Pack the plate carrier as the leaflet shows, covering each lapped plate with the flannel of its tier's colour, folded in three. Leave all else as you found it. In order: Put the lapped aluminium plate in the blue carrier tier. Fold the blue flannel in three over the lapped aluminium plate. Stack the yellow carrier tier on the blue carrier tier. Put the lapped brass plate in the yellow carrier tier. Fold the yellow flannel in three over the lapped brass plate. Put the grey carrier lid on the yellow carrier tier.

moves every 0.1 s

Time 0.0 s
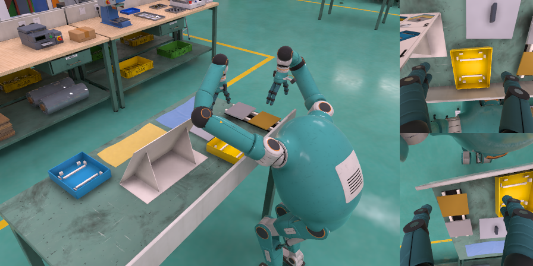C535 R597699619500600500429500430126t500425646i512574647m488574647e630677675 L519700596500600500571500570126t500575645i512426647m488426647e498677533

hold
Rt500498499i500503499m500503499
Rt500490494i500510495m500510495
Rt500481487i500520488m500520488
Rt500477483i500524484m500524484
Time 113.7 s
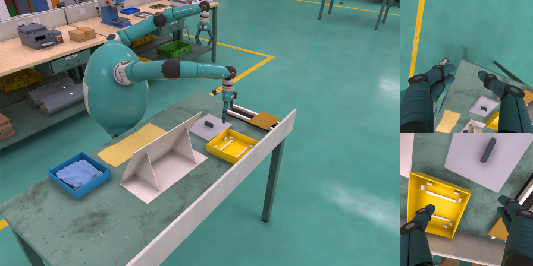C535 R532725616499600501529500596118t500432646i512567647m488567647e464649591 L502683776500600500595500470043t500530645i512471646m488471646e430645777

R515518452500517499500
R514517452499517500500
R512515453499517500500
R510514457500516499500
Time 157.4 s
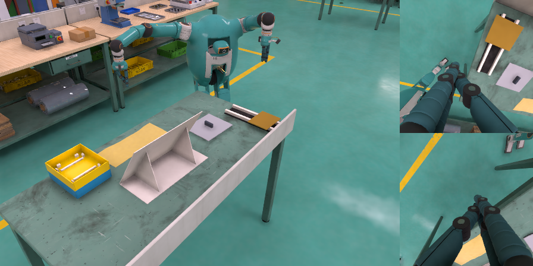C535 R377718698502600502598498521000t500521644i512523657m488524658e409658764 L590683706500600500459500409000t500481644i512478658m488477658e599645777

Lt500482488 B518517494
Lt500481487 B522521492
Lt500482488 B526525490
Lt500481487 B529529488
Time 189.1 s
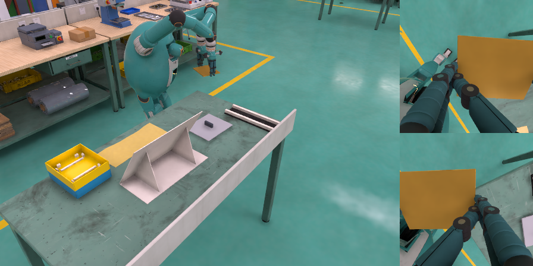C535 R513722752501600501548501412000t500523643i512523658m488523657e464624710 L498723779503600499548498412000t500476642i512477657m488476657e513650851

Li499551480 B500498500
Ri500445477 Li499551480 B499495500
Ri500446478 Li499551480 B498493500
Li499551480 B498492499
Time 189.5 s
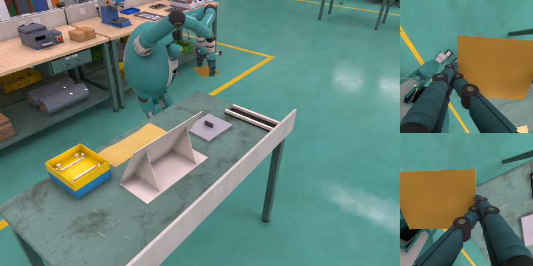C535 R512722750501600501548501412000t500523643i512523658m488523657e463624709 L497723777503600499548498412000t500476642i512477657m488476657e512650850

Ri500445477 Li499551480 B498491499
Ri500446478 Li499551480 B497489499
Li499551480 B497487498
Ri500445477 Li499551480 B496485498
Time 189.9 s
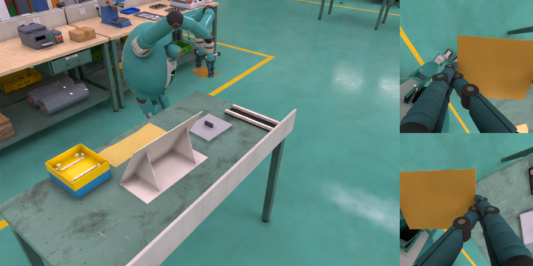C535 R509722745501600501547500412000t500523643i512523658m488523657e460624704 L495723773503600499547498412000t500476642i512477657m488476657e510650845

Ri500446478 Li499551480 B496484498
Li499551480 B495482498
Ri500445477 Li499551480 B495481497
Ri500446478 Li499551480 B495479497
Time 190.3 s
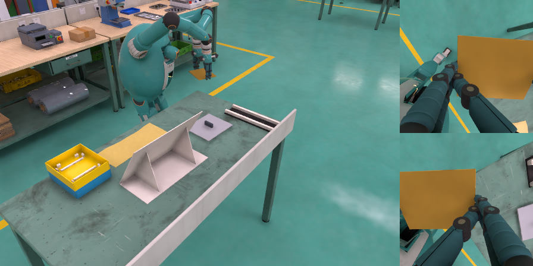C535 R505722737501600501547500412000t500523643i512523658m488523657e456624697 L491723765503600499546498411000t500476642i512477657m488476657e507650838

Li499551480 B494477497
Ri500445477 Li499551480 B494476498
Ri500446478 Li499551480 B493475497
Li499551480 B493473497
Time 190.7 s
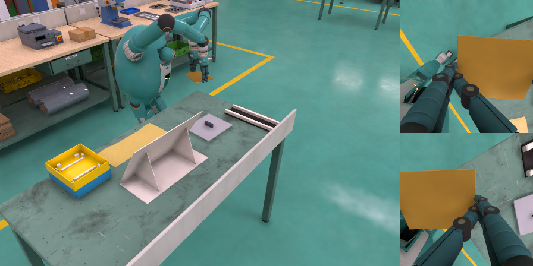C535 R499722727501600501546500411000t500523643i512523658m488523657e450624687 L485723755503600499546498411000t500476642i512477657m488476657e502650828

Ri500445477 Li499551480 B493472496
Ri500446478 Li499551480 B493470496
Li499551480 B492469496
Ri500445477 Li499551480 B491468496
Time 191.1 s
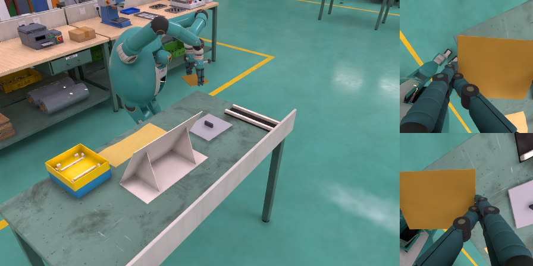C535 R492722714501600501545501411000t500523643i512523658m488523657e443624676 L479723742503600499545498411000t500476642i512477657m488476657e496650815

Ri500446478 Li499551480 B491467496
Li499551480 B491466496
Ri500445477 Li499551480 B491465496
Ri500446478 Li499551480 B491464496
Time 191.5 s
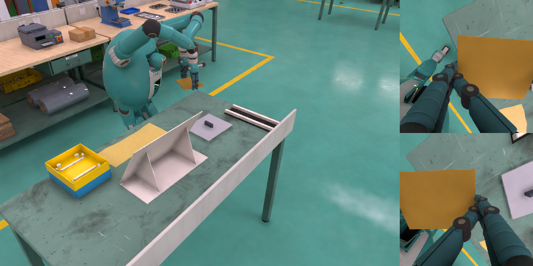C535 R484722700501600501544500410000t500523643i512523658m488523657e434624662 L471723728503600499544498410000t500476642i512477657m488476657e489650801

Li499551480 B491463495
Ri500445477 Li499551480 B490462495
Ri500446478 Li499551480 B490461495
Li499551480 B490461496
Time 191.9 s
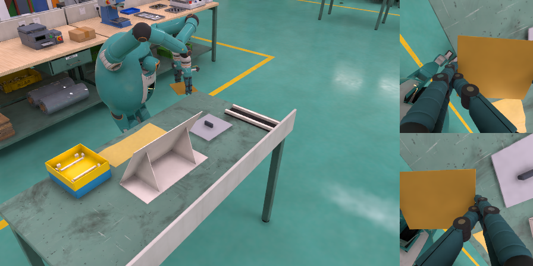C535 R474722684501600501543500409000t500523643i512523658m488523657e424624647 L461723712503600499542498409000t500476642i512477657m488476657e481650785

Ri500445477 Li499551480 B490461495
Ri500446478 Li499551480 B489460495
Li499551480 B489460495
Ri500445477 Li499551480 B489459495
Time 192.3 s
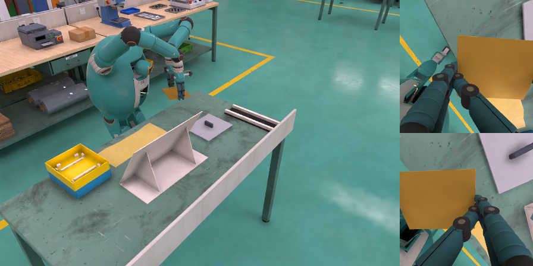C535 R464722668501600501541500409000t500523643i512523658m488523657e413624632 L452723696503600499541498409000t500476642i512477657m488476657e472650769

Ri500446478 Li499551480 B490458495
Li499551480 B490459495
Ri500445477 Li499551480 B489459495
Ri500446478 Li499551480 B489459495
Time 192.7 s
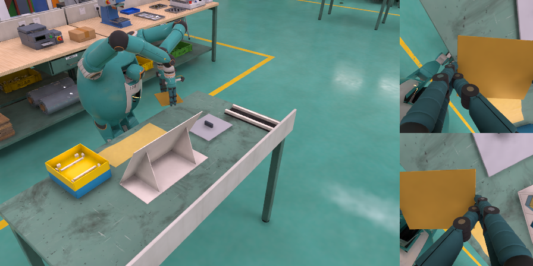C535 R453722651501600501540501408000t500523643i512523658m488523657e402624616 L441724679503600499540498408000t500476642i512477657m488476657e463650752

Li499551480 B489458495
Ri500445477 Li499551480 B489458495
Ri500446478 Li499551480 B489459495
Li499551480 B489459495
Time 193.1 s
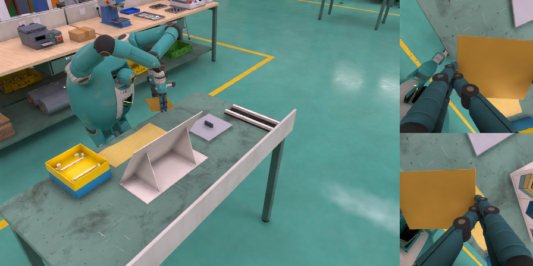C535 R442722634501600501538501408000t500523643i512523658m488523657e390624599 L431723663503600499538498408000t500476642i512477657m488476657e454650735

Ri500445477 Li499551480 B490459495
Ri500446478 Li499551480 B490460495
Li499551480 B490460495
Ri500445477 Li499551480 B490461495
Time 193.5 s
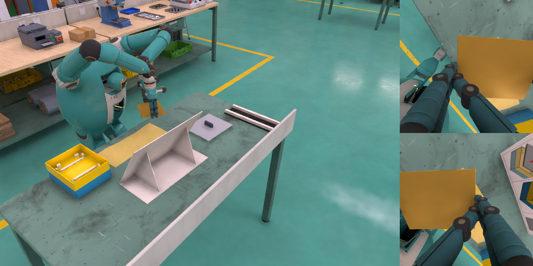C535 R431722618501600501537501407000t500523643i512523658m488523657e379624584 L420723647503600499537498407000t500476642i512477657m488476657e444650718

Ri500446478 Li499551480 B490462495
Li499551480 B490462495
Ri500445477 Li499551480 B490463495
Ri500446478 Li499551480 B490463495
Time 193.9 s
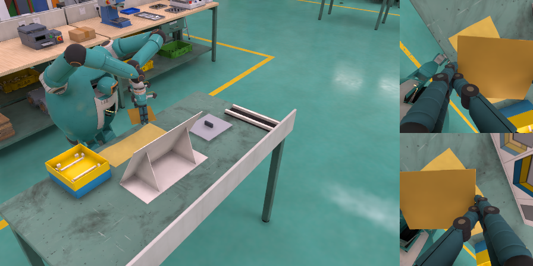C535 R420722603501600501536501407000t500523643i512523658m488523657e368624570 L410723632503600499535498407000t500476642i512477657m488476657e435650703

Li499551480 B491464496
Ri500445477 Li499551480 B491465496
Ri500446478 Li499551480 B491467496
Li499551480 B492468496
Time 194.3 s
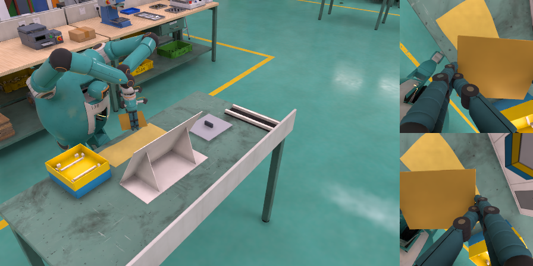C535 R411722590501600501534501406000t500523643i512523658m488523657e357624557 L400723619503600499534498406000t500476642i512477657m488476657e426650689

Ri500445477 Li499551480 B492469496
Ri500446478 Li499551480 B492470496
Li499551480 B493471496
Ri500445477 Li499551480 B493473497
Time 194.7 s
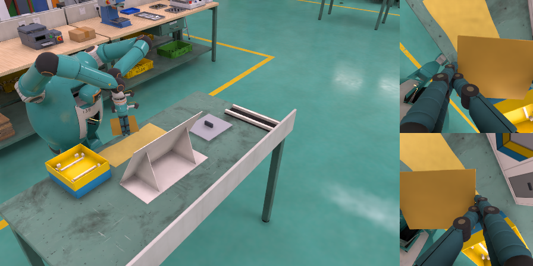C535 R402722578501600501533501406000t500523643i512523658m488523657e348624546 L392723607503600499533498406000t500476642i512477657m488476657e419650677

Ri500446478 Li499551480 B493474497
Li499551480 B493475497
Ri500445477 Li499551480 B494477497
Ri500446478 Li499551480 B495479497
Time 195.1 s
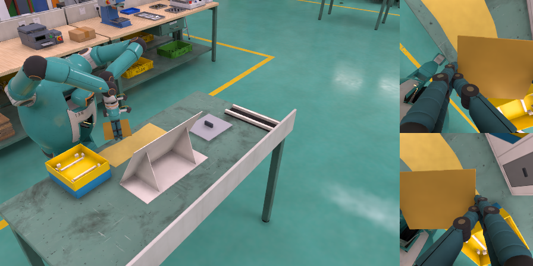C535 R395722569501600501533501405000t500523643i512523658m488523657e341624537 L385723598503600499532498405000t500476642i512477657m488476657e412650668

Li499551480 B495480498
Ri500445477 Li499551480 B495481498
Ri500446478 Li499551480 B496483498
Li499551480 B496485498
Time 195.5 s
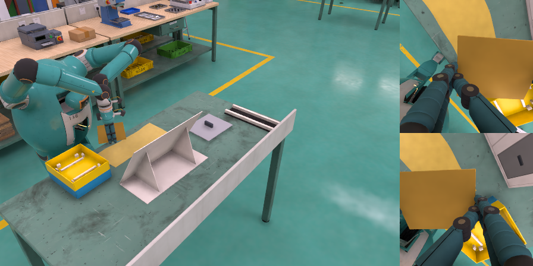C535 R390722562501600501532501405000t500523643i512523658m488523657e335624530 L380723591503600499532498405000t500476642i512477657m488476657e408650660

Ri500445477 Li499551480 B497487498
Ri500446478 Li499551480 B497488499
Li499551480 B497490499
Ri500445477 Li499551480 B498492499
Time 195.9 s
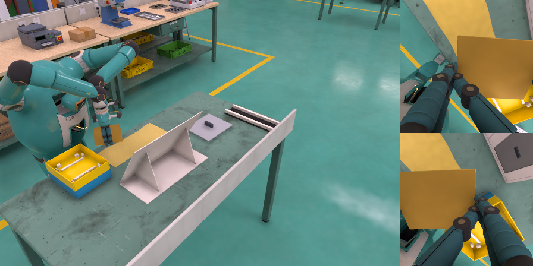C535 R387722558501600501532501405000t500523643i512523658m488523657e331624526 L377723587503600499531498405000t500476642i512477657m488476657e404650656

Ri500446478 Li499551480 B499494499
Li499551480 B499495499
Ri500445477 Li499551480 B499497500
Ri500446478 Li499551480
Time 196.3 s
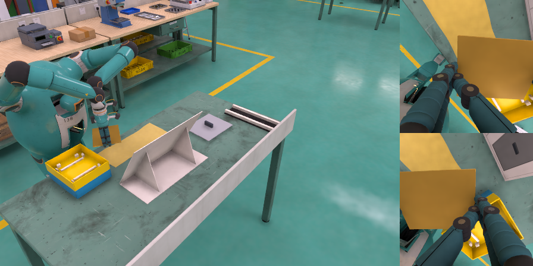C535 R385722556501600501531501405000t500523643i512523658m488523657e330624524 L376723586503600499531498405000t500476642i512477657m488476657e403650654

Li499551480
Ri500445477 Li499551480
Ri499446478 Li499551480
Li499551480
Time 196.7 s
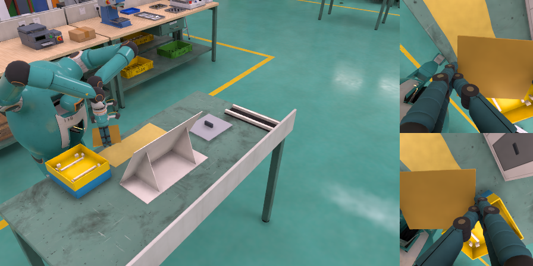C535 R386722556501600501532501405000t500523643i512523658m488523657e330624524 L376723586503600499531498405000t500476642i512477657m488476657e403650654

Ri500445477 Li499551480
Ri499446478 Li499551480
Li499551480
Ri499445477 Li499551480
Ri499446478 Li499551480
R495496513503498500500 L502491486495499498500i499551480
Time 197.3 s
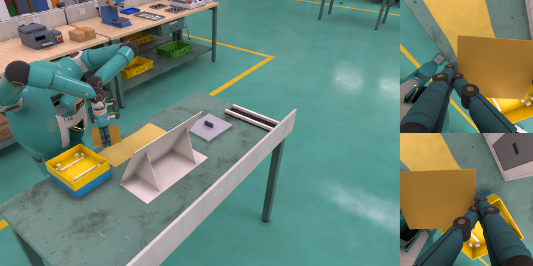C535 R385722556501600501532500405000t500523643i512523658m488523657e330624524 L376723586503600499531498405000t500476642i512477657m488476657e403650654

R491495506503495500500i499445477 L495489478494496498500i499551480
R486496497503491501500i499446478 L488490468494491498500i499551480
R481498490503488501500 L482493459495488498500i499551480
R480499486503486501500i499445477 L479495455495487498500i499551480
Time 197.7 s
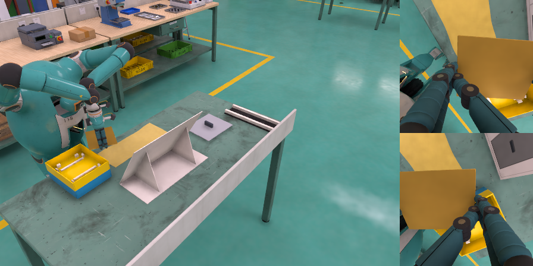C535 R381721549502600500543499410000t500523643i512523658m488523657e325624518 L368723577504600499543497410000t500476642i512477657m488476657e400649645

R479499485503485502500i499446478 L479494454495486498500i499551480
R478499485503485502500e480504481 L481493454494485498500i499551480
R477499485502485502500 L481494454494485498500i499551480
R475500484502485503500i499445477 L481494453495486498500i499551480
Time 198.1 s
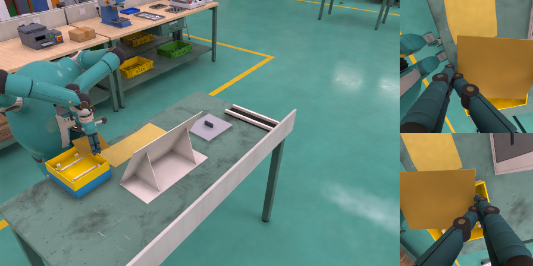C535 R375721538503600500561499421000t500523643i512523658m488523657e316626510 L357723562504600499560497420000t500476642i512477657m488477657e392649629

R474501484502486503500i499446478 L483495454495486498500i499551480
R473501483502486503500e474515476 L484496455495485497500i499551480
R473503484502486504500 L486498457495485497500i499551480
R475508486502487504500i499445477 L489500459495486497500i499551480
